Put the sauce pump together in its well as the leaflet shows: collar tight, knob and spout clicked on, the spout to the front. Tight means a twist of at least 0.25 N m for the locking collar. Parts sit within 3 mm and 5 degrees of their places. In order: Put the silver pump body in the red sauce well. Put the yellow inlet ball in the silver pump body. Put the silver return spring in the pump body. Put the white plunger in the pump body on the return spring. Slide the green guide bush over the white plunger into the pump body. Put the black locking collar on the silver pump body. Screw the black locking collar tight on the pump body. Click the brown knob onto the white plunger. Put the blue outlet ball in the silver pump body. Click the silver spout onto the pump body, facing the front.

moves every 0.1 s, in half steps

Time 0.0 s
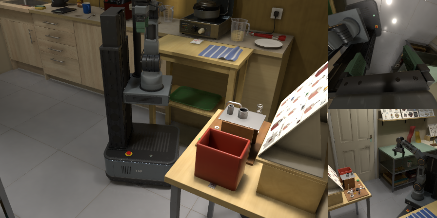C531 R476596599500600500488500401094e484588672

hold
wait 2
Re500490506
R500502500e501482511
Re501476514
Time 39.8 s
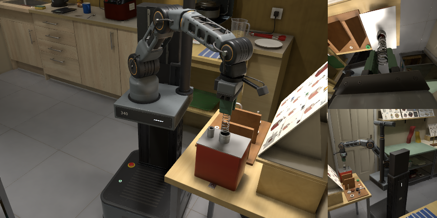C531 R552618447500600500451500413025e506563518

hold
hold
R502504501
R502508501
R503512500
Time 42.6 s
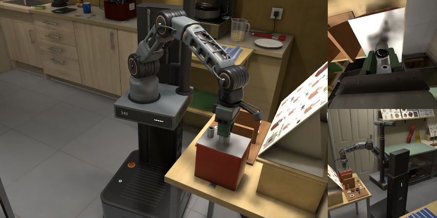C531 R553639447500600500450500413032e508567515

hold
hold
hold
hold
R513484516500500500493
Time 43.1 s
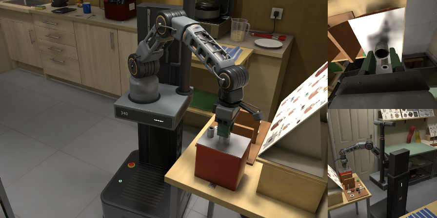C531 R553639447500600500450500413032e508567515

R530474536
R549486560
R564508579
R571516587
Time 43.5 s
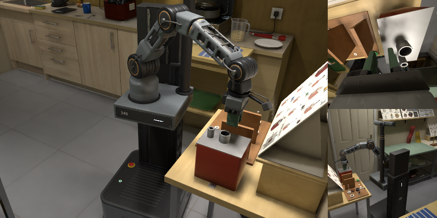C531 R564638461500600500450500413029e510564521

R570516591
R567516588
R565518587
R568520587
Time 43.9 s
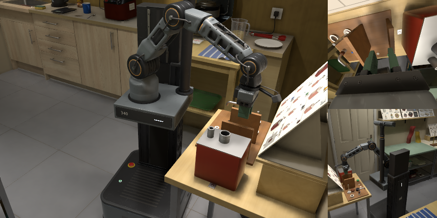C531 R579641480500600500450500413029e516562528

R570518588
R570518591
R570516591
R568516587
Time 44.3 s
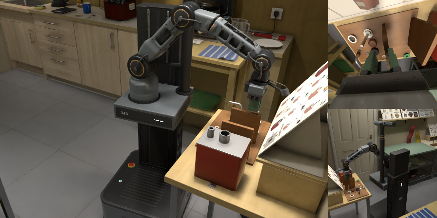C531 R592645496500600500450500413029e523564535

R563516577
R541524553
R521532528
R505524510
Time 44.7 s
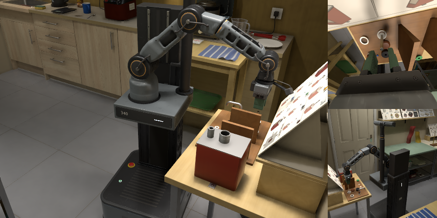C531 R601650508500600500450500413029e529568538

hold
hold
hold
R500524497
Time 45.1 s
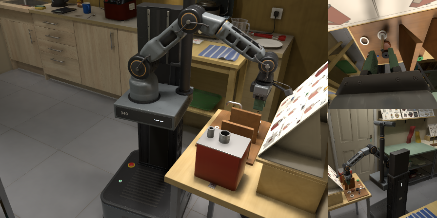C531 R602651509500600500450500413029e529568538

R503548497
R503558497
R500552500500500500478
R500540500
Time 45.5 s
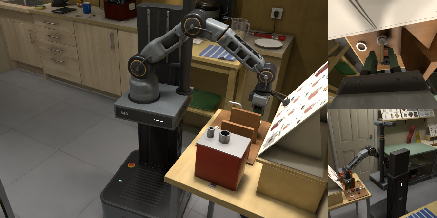C531 R602663508500600500450500413029e533572537

R500526500
R500512500
hold
hold
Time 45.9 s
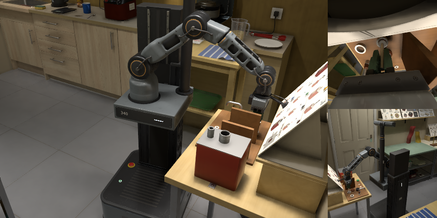C531 R602665508500600500450500413011e534573536

hold
hold
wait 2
R500470500
R500438500
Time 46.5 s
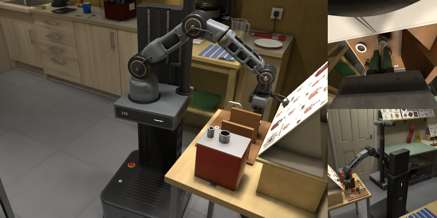C531 R602661508500600500450500413009e533573537

R498412499
R497400497
R492396491
R486398483
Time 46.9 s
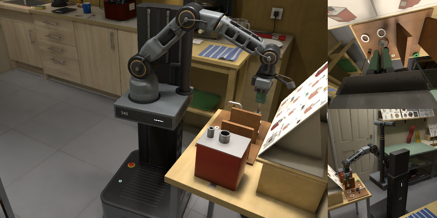C531 R601640507500600500451500413009e527566539

R474410462
R462424446
R448450432
R439468424
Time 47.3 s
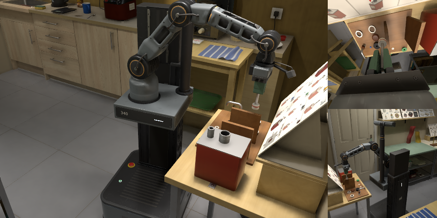C531 R592626495500600500450500413009e520562537

R433480422
R431482420
R434482420
R437482417
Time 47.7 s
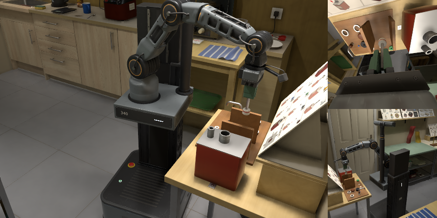C531 R578622478500600500451500413009e513560532

R437482417
R437482420
R434482420
R434482420
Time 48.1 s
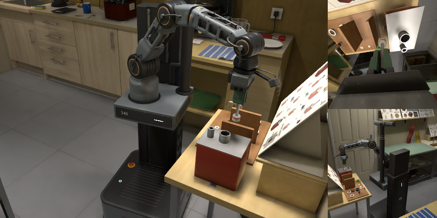C531 R566619463500600501451501413009e509561525

R437484420
R443490428
R463506450
R482522474
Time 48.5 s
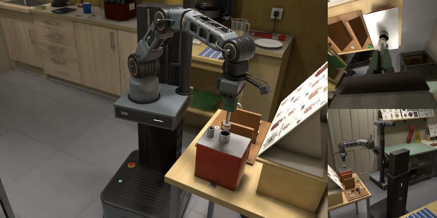C531 R554618448500600501451501413009e507564518

R496518492
hold
hold
hold
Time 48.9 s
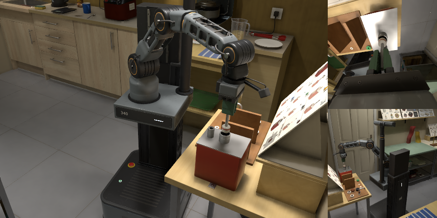C531 R554620447500600500451500413009e507564517

hold
R499502502
R498506499
R498510499498500499500
R500510497
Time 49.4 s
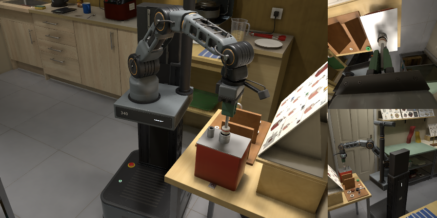C531 R554622447500600500451500413009e507564517

R500508500
R500510500
R500508500
hold
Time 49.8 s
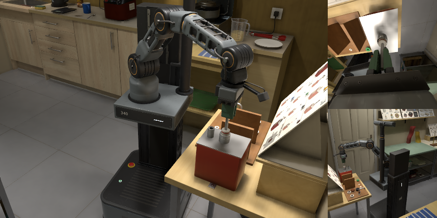C531 R554623447500600500450500413009e507564517

hold
R500520500
R498538499
R498548499
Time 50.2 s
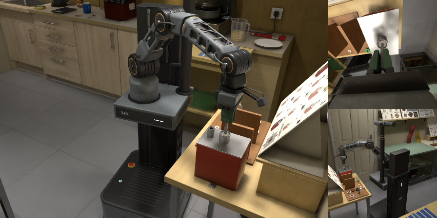C531 R554627447500600500451500413009e507565517

R498544499
R500534500
R500524500
R500512500
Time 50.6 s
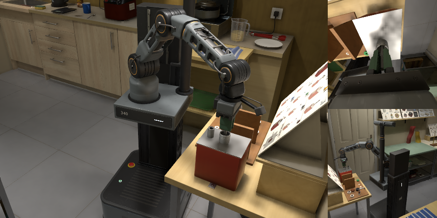C531 R553635447500600500450500413009e508566516

hold
hold
R500500500500500500519
hold
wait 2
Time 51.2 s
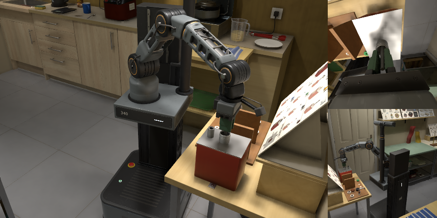C531 R553635447500600500450500413014e508566516

hold
hold
hold
hold
R499466502
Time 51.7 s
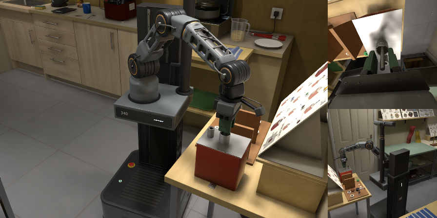C531 R553635447500600500450500413028e508566516

R496434507500500500520
R490424531
R485444558
R481490578
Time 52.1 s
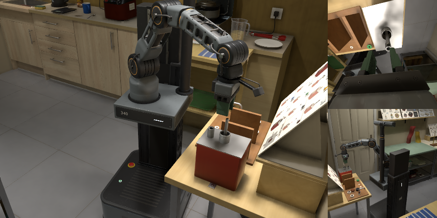C531 R551622455501600499451500413041e504560522

R480536588
R479562592
R478566591
R476568590
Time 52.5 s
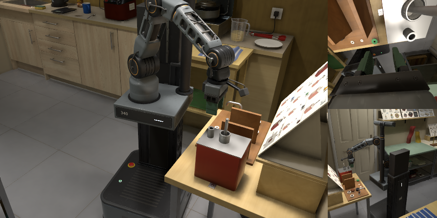C531 R547633472500600499451500413048e498552535

R476572584
R478582576502500501500
R484592562
R492604538
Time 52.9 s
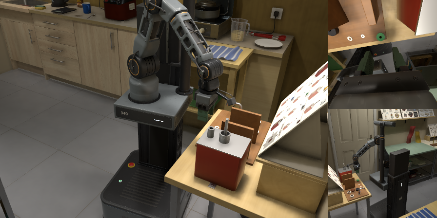C531 R543653489500600499450500413048e497551539

R497606516
R500588503
R500560500
R500530500
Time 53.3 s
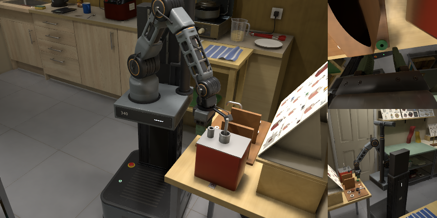C531 R543669490500600500450500413048e504556531

hold
hold
hold
hold
R500518500
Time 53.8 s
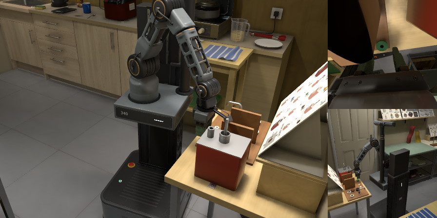C531 R543670490500600500450500413048e505556531

R500536500
R501544498
R501540498500500500479
R500530500
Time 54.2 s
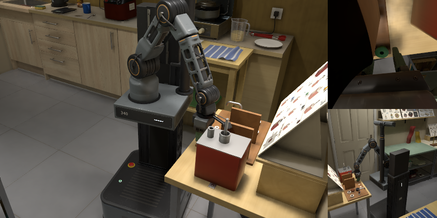C531 R543678490500600500450500413048e509560526

R499520502
R499510502
hold
R500500500
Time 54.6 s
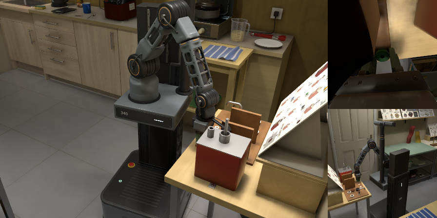C531 R543681490500600500450500413034e510561525

hold
hold
R502472501500500500490
R503440503
R502414501
